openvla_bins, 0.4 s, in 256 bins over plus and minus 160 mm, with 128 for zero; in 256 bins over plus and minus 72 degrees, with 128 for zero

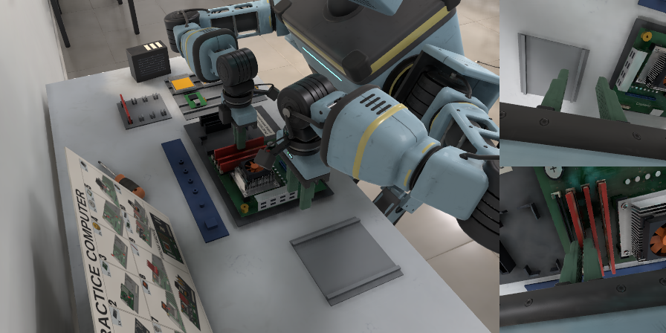R -25 -60 1052, 2 75 66, 40 60 -69, 5. L 93 53 796, 2 74 67, -40 -61 68, 39. Base. Camera 732, -2 -75 -66

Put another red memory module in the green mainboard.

128 130 129 128 128 128 10 128 128 128 128 128 128 90 128 128 128
